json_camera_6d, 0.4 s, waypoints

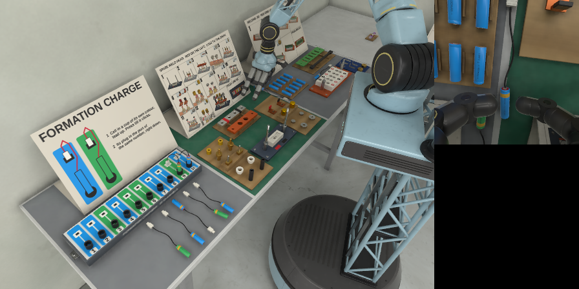R 214 -280 1543, -1 71 70, -59 57 -58, 21, tips 0 -23 157, 30 124 157, 0 21 160, -30 123 159. Base. Camera 915, 1 -71 -70
{"arm": {"position": [0.214, -0.280, 1.543], "rotation": [0.809, 0.417, -0.415, -0.588, 0.567, -0.577], "gripper": 0.021, "thumb": [0.000, -0.023, 0.157], "index": [0.030, 0.124, 0.157], "middle": [0.000, 0.021, 0.160], "ring": [-0.030, 0.123, 0.159]}, "base": [0.000, 0.000, 0.000]}

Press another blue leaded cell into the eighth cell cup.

{"arm": {"position": [0.215, -0.267, 1.555], "rotation": [0.853, 0.369, -0.368, -0.521, 0.598, -0.609], "gripper": 0.021, "thumb": [0.000, -0.023, 0.157], "index": [0.030, 0.124, 0.157], "middle": [0.000, 0.021, 0.160], "ring": [-0.030, 0.124, 0.157]}, "base": [0.000, 0.000, 0.000]}
